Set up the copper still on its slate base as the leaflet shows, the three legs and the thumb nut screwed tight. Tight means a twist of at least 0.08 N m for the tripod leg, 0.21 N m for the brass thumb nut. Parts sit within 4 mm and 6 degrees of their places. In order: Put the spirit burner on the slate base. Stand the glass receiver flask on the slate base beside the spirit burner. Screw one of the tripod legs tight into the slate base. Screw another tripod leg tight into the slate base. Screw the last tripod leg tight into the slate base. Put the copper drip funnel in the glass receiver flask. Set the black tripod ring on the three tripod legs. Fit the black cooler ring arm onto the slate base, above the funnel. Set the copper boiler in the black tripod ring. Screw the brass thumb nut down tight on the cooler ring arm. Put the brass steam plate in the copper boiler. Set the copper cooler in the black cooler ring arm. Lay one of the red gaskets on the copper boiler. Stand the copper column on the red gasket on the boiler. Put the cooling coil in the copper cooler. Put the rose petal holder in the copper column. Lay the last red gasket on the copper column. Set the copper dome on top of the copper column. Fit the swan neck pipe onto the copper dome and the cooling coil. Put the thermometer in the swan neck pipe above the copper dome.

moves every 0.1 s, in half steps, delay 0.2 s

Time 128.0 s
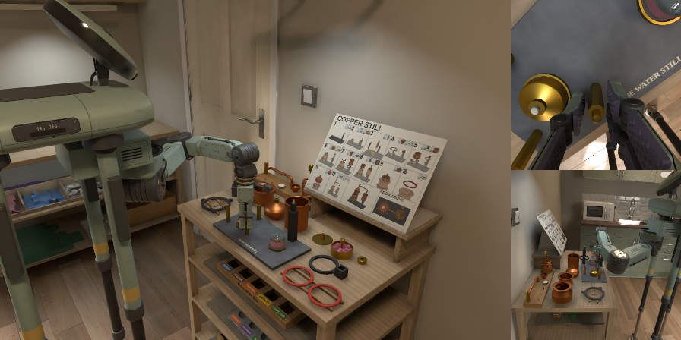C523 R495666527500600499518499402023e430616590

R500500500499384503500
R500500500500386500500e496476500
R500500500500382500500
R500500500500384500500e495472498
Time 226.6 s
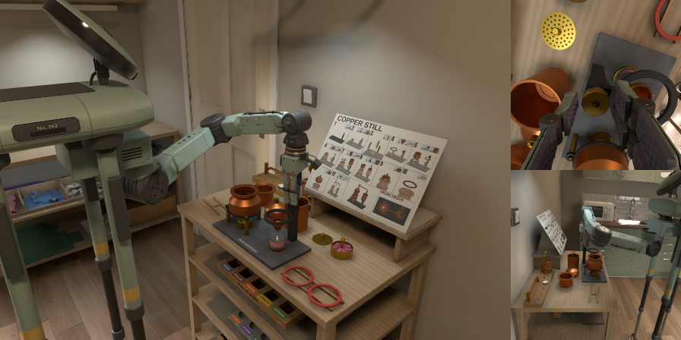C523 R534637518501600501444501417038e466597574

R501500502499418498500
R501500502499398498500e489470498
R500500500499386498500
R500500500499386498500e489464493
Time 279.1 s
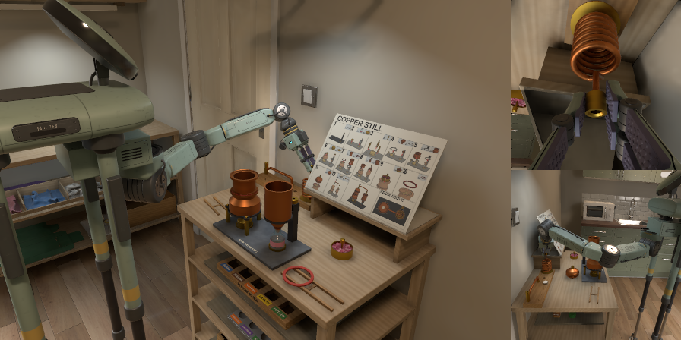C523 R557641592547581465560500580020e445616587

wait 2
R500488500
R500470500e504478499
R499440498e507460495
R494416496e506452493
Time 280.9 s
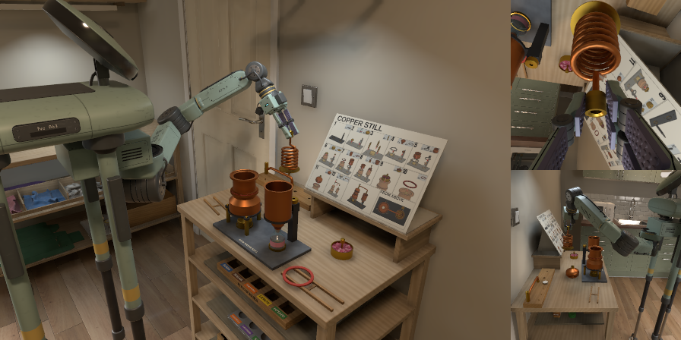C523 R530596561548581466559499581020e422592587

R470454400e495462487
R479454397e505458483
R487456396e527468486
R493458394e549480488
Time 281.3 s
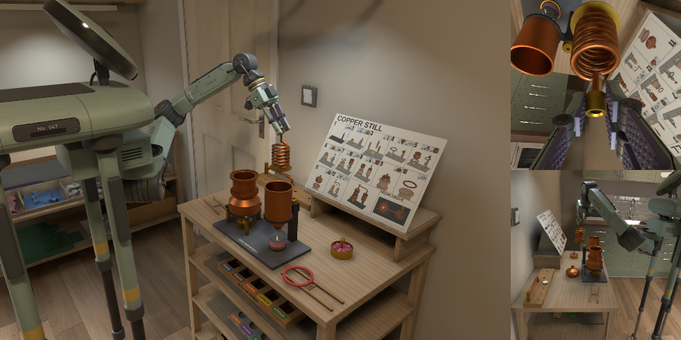C523 R522586541547581466559499580020e421584584

R495460395e565490491
R496466401e569494490
R495482419e560500490
R496502442e536502493
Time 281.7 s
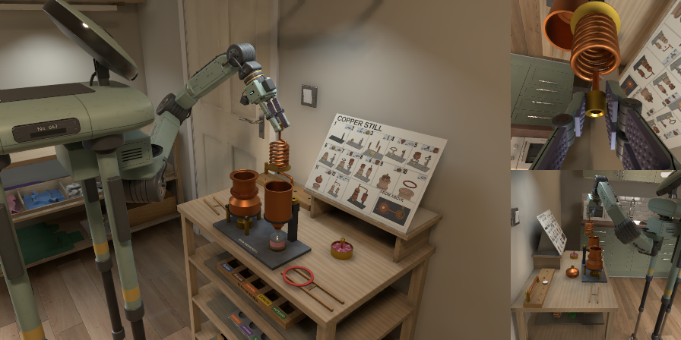C523 R520578519547581465560500580020e433581581

R497526469e512514504
R498544488e498524511
R500546500e492526514
R501536502e493518509
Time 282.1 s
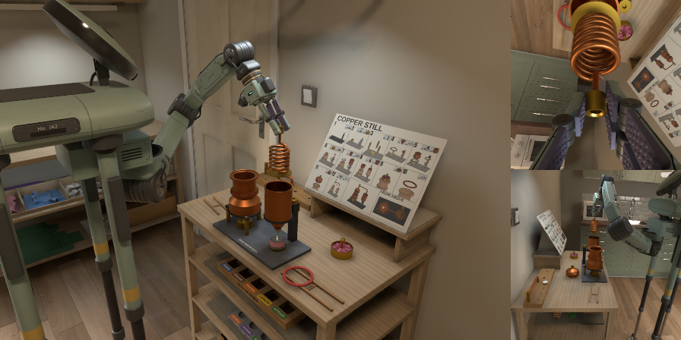C523 R520580508547581465560499580020e437583581

R500518500
hold
hold
hold
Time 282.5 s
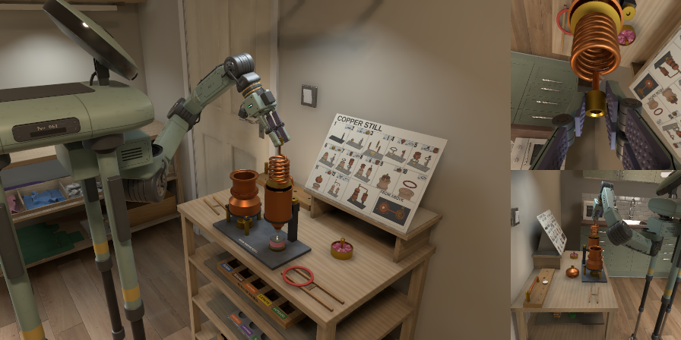C523 R520586508547581465560500580020e436586583

R500504500
R499508498502500499500
R497514499
R498518501
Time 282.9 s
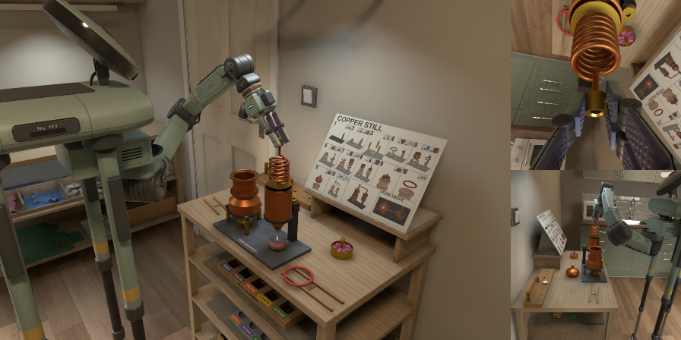C523 R520587508547581465560499580020e436586583

R500534500
R500546500
R500554500e488530513
R500558500e487528511
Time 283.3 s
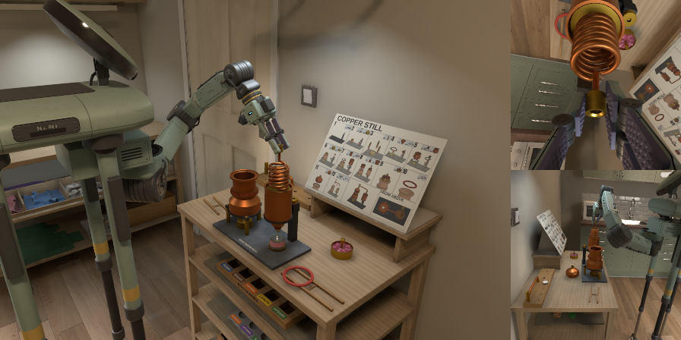C523 R520594508548581466560499580020e435590584

R500560500e488534513
R498556501e489530510
R498546501e488522509
R498534501
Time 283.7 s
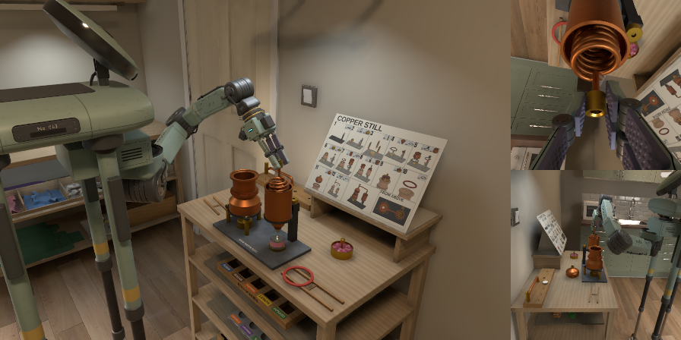C523 R520607508548581466560499580020e433597587

R500518500500500500500
hold
hold
hold
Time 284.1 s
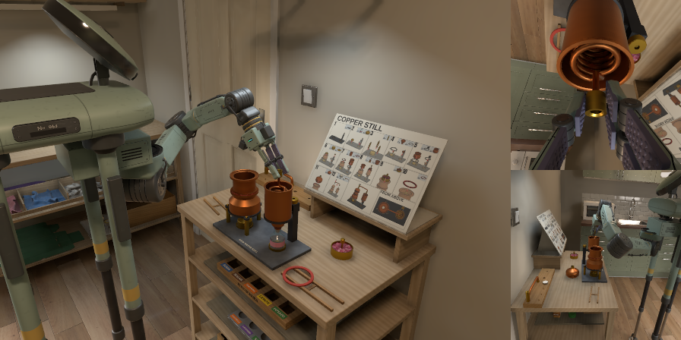C523 R520612508548581466560499580020e432599587

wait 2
R500502500
R500504500
R498506501
R498508501
R500508500
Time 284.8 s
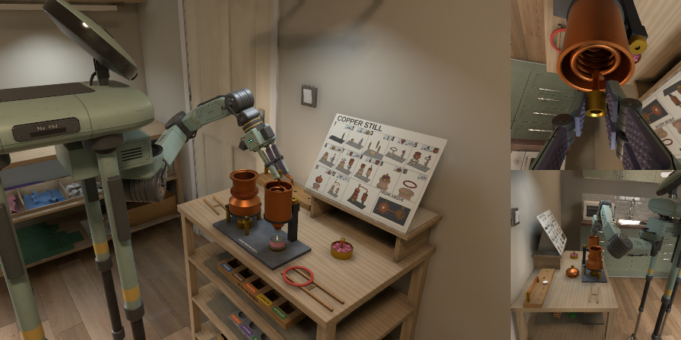C523 R520612508548581466560499580020e432599588

R500506500
hold
R500498500
hold
hold
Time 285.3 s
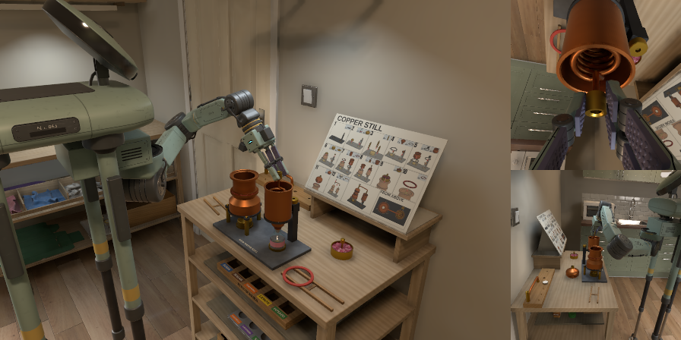C523 R520613508548581465560499580020e432600588

hold
hold
hold
R500498500500500500515
R500498500500500500513
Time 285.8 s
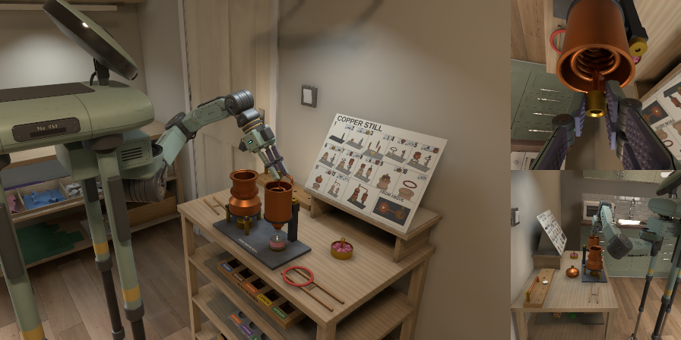C523 R520613508548581466560499580020e432600588

hold
hold
hold
hold
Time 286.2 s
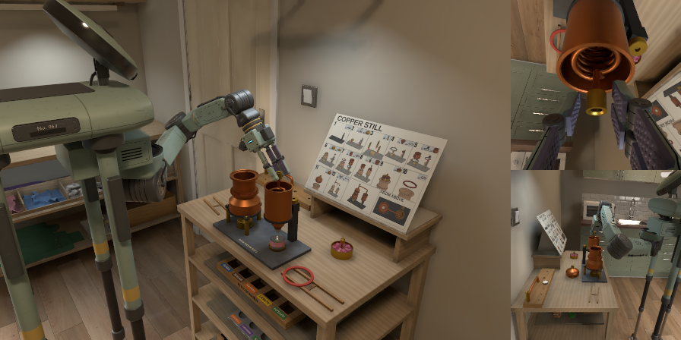C523 R520613508548581466560499580033e432600588

Re489484498
Re467454493
Re452432486
Re450426480
Re452428475
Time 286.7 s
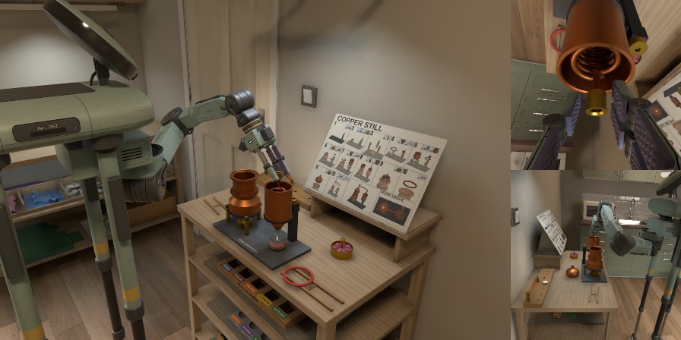C523 R520613508548581466560499580033e426591586

Re455428470
Re458432467
Re461432463
Re475454473
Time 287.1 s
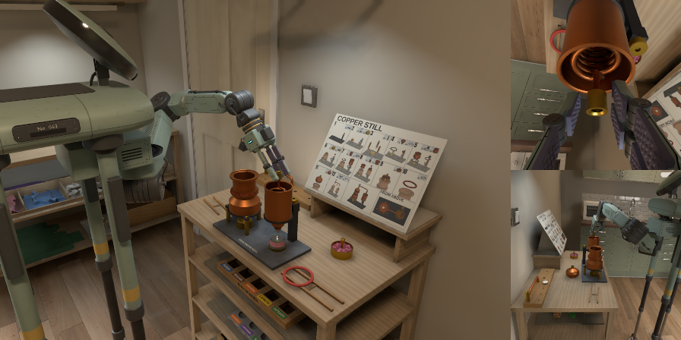C523 R520613508548581466560499580033e417576580

hold
hold
R500488500e507512508
R502470499e518524515
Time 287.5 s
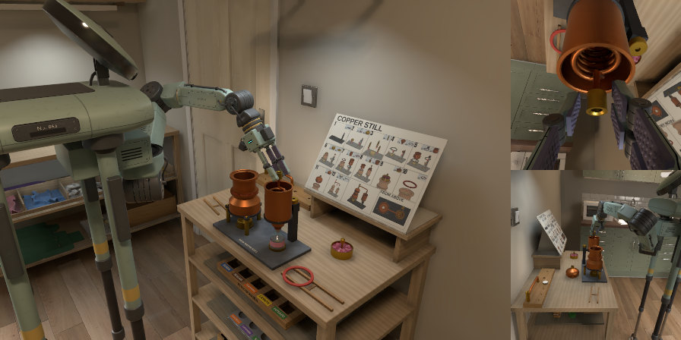C523 R520613508548581466560499580033e414570576

R506448500e532528518
R513432500e549528516
R523444498501502502500e561520509
R535468496503504503500e572518505
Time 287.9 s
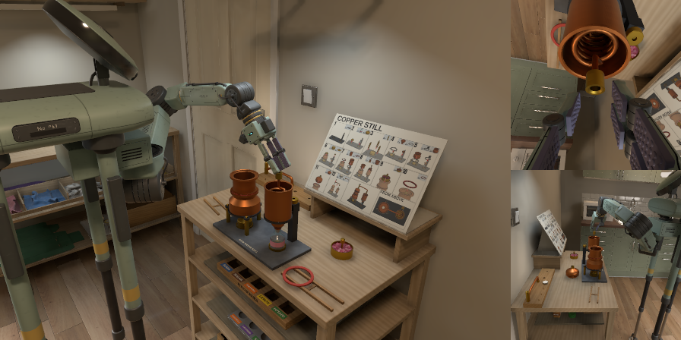C523 R521603508548581466560499580033e420575580

R547506495507506508500e589526503
R556536494510510511500e604540500
R566562493511510513500e607546495
R572578493511510513500e593536487
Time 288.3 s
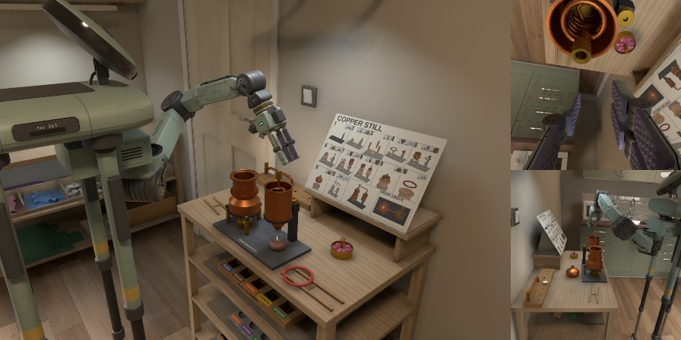C523 R530602507541585467564499577033e438581580

R572584493510510511500e578522480
R570582493510510509500e572518476
R573584494510510509500e572518471
R573584494510510509500
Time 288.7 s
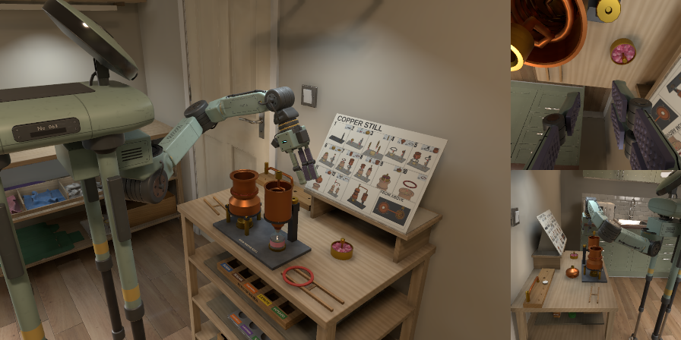C523 R545619505531590470570500572033e457588576

R573584494512508508500
R570584493512508508500
R568584494514512510500e572526452
R563584496514512510500e569524449
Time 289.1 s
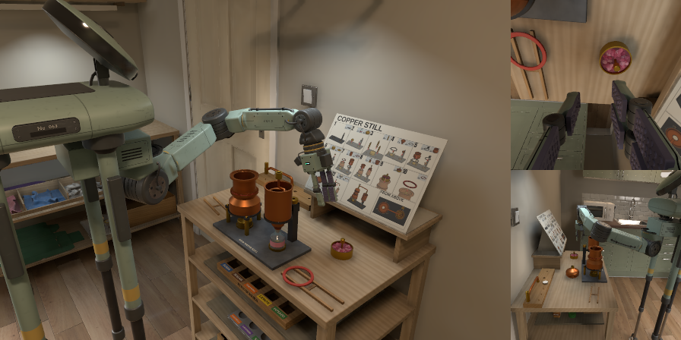C523 R560637504521595476575500567033e473594569

R552584496509508507500e552530462
R540580498
R522560501
R509538501
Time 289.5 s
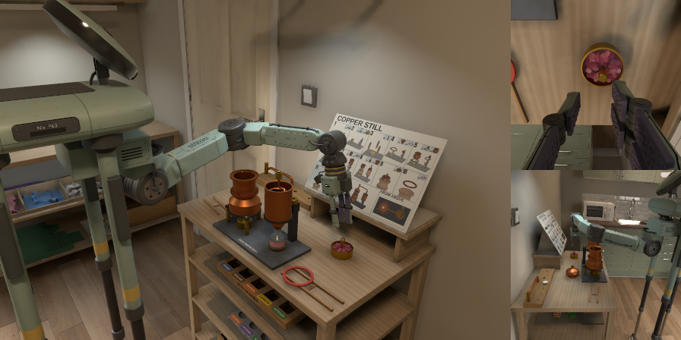C523 R571655503514597481579501562033e485601560

R503516501
hold
hold
hold
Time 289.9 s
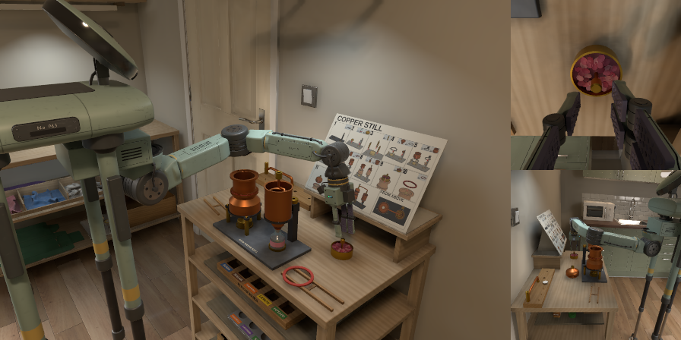C523 R572660503515597481579500562033e485604560

R500512500
R501526502
R501536502
R501536502e501510502
R500526500
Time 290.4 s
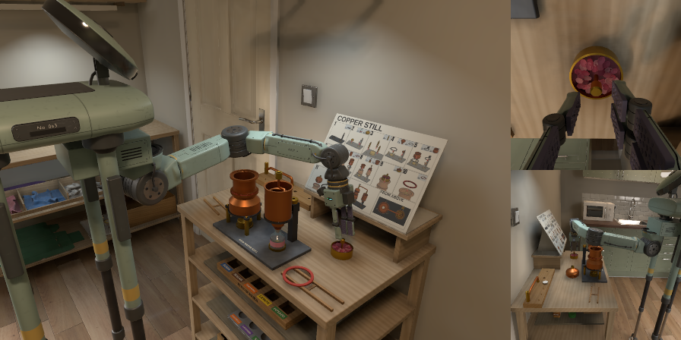C523 R573663503515597481579500562033e485606561

R500512500
R500504500
hold
R500500500500500500474
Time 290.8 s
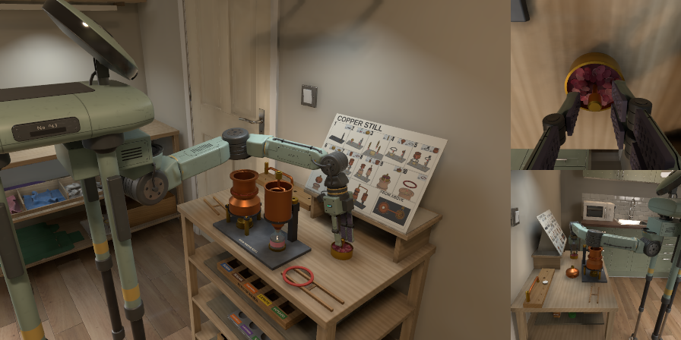C523 R573668503515597481579500562033e485607561

hold
hold
hold
hold
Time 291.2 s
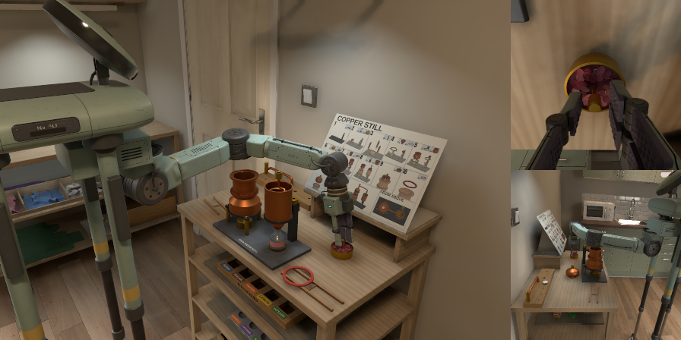C523 R573668503515597481579500562021e485607561

hold
hold
hold
hold
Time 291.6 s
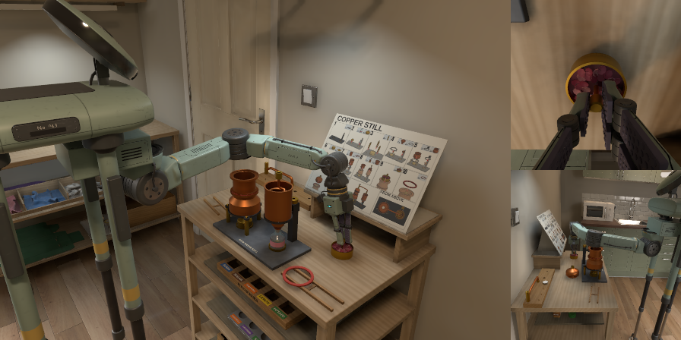C523 R573668503515597481579500562012e485607561

hold
R500488500
R498472501
R492448507
R484428519
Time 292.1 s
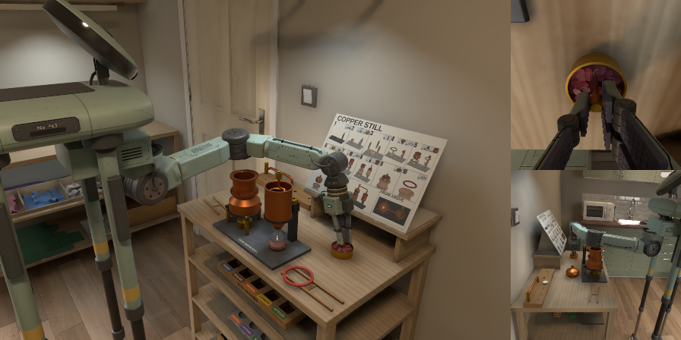C523 R573666503515597481579500562012e485606561

R470416535500498500500e467452521
R459418545500496500500
R449424557500492500500
R442436562501492502500
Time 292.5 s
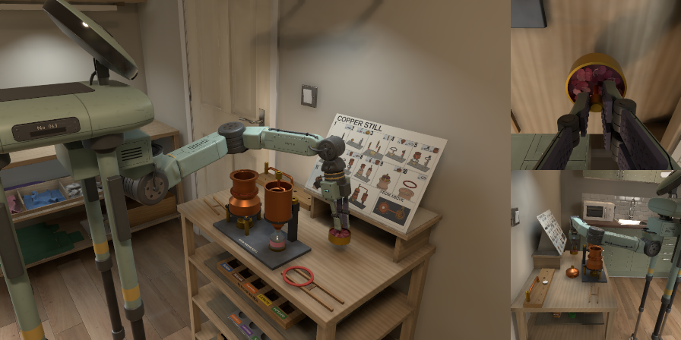C523 R568651508515597481578500563012e478598565

R438442568501492502500e430468541
R435446567501492502500e427470538
R432444564498492501500e422476537
R428446559498494501500e423480533
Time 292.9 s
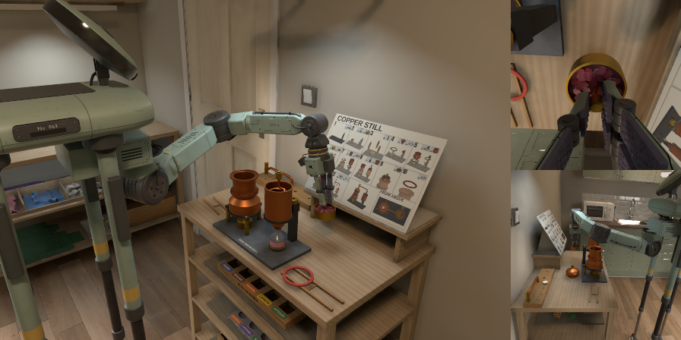C523 R554636524517597483573499568012e464591574

R424444554501494502500e421476527
R419444547501492502500e418474522
R416444538501492502500e419476517
R414446532499492503500e419480513
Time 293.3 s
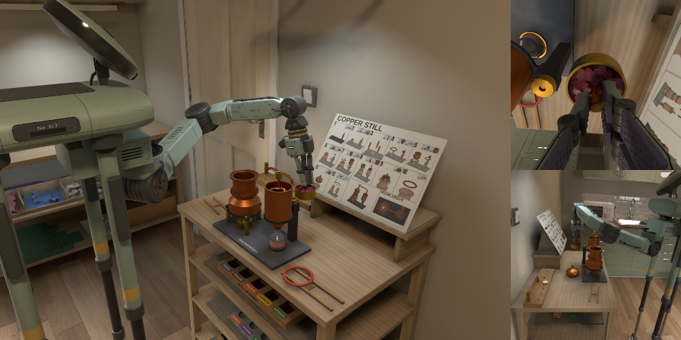C523 R540626534518597483570499571012e446586580

R411444524499492503500e418482509
R407444519499494503500e417484505
R407446513501494502500e417484501
R405450509500492500500e416488499
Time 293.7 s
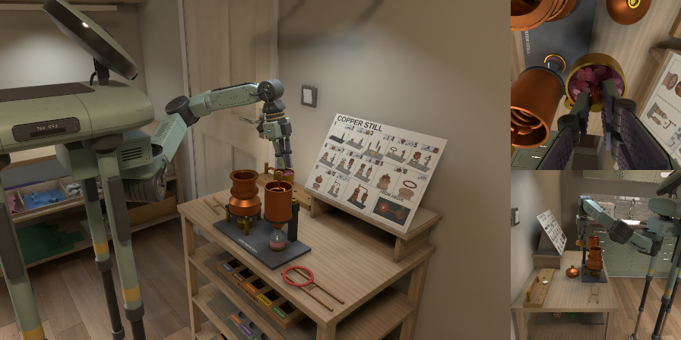C523 R519613540519597484565500576012e428582582

R405462508498492501500e416496499
R409478508499492503500
R428510507499494503500
R451536505
